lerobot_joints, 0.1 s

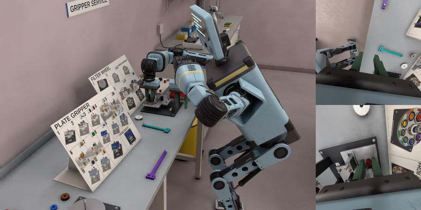R joints 133 14 -87 84 97 -95 -5, 541 -21 61, 0 1 -100, 97 -24 0, 21. L joints 156 64 -86 130 -57 106 -33, 350 270 172, -1 1 -100, 97 -24 -1, 32. Torso joints 276. Base. Camera 321 1596 828, 10 -89 -44, -99 -10 -1
{"right_j1.pos": 133.0, "right_j2.pos": 13.6, "right_j3.pos": -87.5, "right_j4.pos": 84.1, "right_j5.pos": 97.3, "right_j6.pos": -94.7, "right_j7.pos": -5.2, "right_grip.pos": 19, "left_j1.pos": 156.5, "left_j2.pos": 63.7, "left_j3.pos": -85.5, "left_j4.pos": 129.9, "left_j5.pos": -57.4, "left_j6.pos": 105.6, "left_j7.pos": -32.8, "left_grip.pos": 29, "t1.pos": 276.0, "forward.pos": 0.0, "left.pos": 0.0, "turn_left.pos": 0.0}

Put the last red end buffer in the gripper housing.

{"right_j1.pos": 133.6, "right_j2.pos": 13.5, "right_j3.pos": -86.9, "right_j4.pos": 83.7, "right_j5.pos": 97.8, "right_j6.pos": -95.4, "right_j7.pos": -5.3, "right_grip.pos": 19, "left_j1.pos": 156.5, "left_j2.pos": 63.7, "left_j3.pos": -85.5, "left_j4.pos": 129.9, "left_j5.pos": -57.4, "left_j6.pos": 105.6, "left_j7.pos": -32.8, "left_grip.pos": 29, "t1.pos": 276.1, "forward.pos": 0.0, "left.pos": 0.0, "turn_left.pos": 0.0}
